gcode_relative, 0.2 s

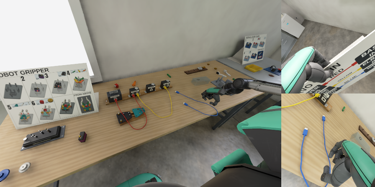R 337 -617 52, -15 -5 -99, 99 -2 -15, 13, tips 17 27 106, 17 67 108, 6 44 74, -10 40 66, -22 39 59. L 104 623 380, -7 -14 -99, -45 -88 15, 0, tips 14 -38 125, 20 -51 126, 4 -51 125, -13 -50 122, -27 -53 109. Base. Camera 111 -32 534, 66 -29 -69, -38 -93 3

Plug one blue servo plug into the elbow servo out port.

T1 G91 G1 X20.9 Y9.5 Z1.6 A-0.2 B-1.8 C-7.8 S13.2
